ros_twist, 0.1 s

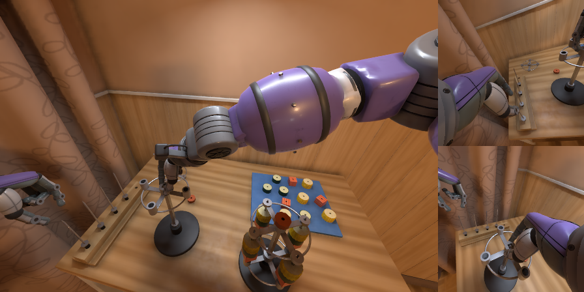R 386 136 225, -20 32 -93, 84 54 0, 9, tips 15 30 124, 15 64 125, 7 45 63, -10 43 56. L 328 376 211, 0 -26 -97, -100 -6 1, 17, tips 15 -25 125, 16 -69 125, 6 -44 74, -10 -40 66. Base. Camera 116 0 533, 82 0 -57, 0 -100 0

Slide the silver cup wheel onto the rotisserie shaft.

right_twist: {linear: {x: 0.000, y: 0.011, z: -0.014}, angular: {x: 0.00, y: 0.00, z: 0.00}}
right_gripper: {position: 0.000}
right_thumb: {thumb_x: 0.000, thumb_y: 0.000, thumb_z: 0.000}
right_index: {index_x: 0.000, index_y: 0.000, index_z: 0.000}
right_middle: {middle_x: 0.000, middle_y: 0.000, middle_z: 0.000}
right_ring: {ring_x: 0.000, ring_y: 0.000, ring_z: 0.000}
left_twist: {linear: {x: 0.000, y: 0.000, z: 0.000}, angular: {x: 0.00, y: 0.00, z: 0.00}}
left_gripper: {position: 0.017}
left_thumb: {thumb_x: 0.000, thumb_y: 0.000, thumb_z: 0.000}
left_index: {index_x: 0.000, index_y: 0.000, index_z: 0.000}
left_middle: {middle_x: 0.000, middle_y: 0.000, middle_z: 0.000}
left_ring: {ring_x: 0.000, ring_y: 0.000, ring_z: 0.000}
cmd_vel: {linear: {x: 0.000, y: 0.000}, angular: {z: 0.00}}
